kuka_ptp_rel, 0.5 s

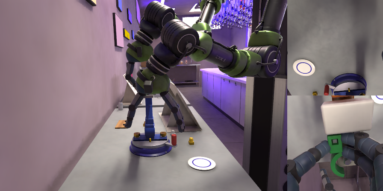R joints -42 40 69 -31 -86 -126, 591 171 313, -4 2 -100, -96 27 4, 11, tips 0 -14 145, 12 14 146, -12 15 146. L joints 16 16 93 28 -80 136, 601 321 233, 0 0 -100, 86 -50 0, 126, tips 0 75 145, 12 -74 147, -12 -74 147. Torso joints 842. Base. Camera 762 854 415, -24 -95 -18, -97 25 -4

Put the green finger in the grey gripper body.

R: PTP_REL {A1 0.05, A2 0.27, A3 -0.16, A4 0.02, A5 -0.04, A6 -0.09}
R: GRIP(0.5)
R: SET_thumb({thumb_x 0.0, thumb_y -24.6, thumb_z 11.4})
R: SET_index({index_x 0.0, index_y 21.9, index_z 11.3})
R: SET_middle({middle_x 0.0, middle_y 19.9, middle_z 9.7})
L: PTP_REL {A1 -0.02, A2 -0.08, A3 0.14, A4 -0.02, A5 -0.02, A6 0.03}
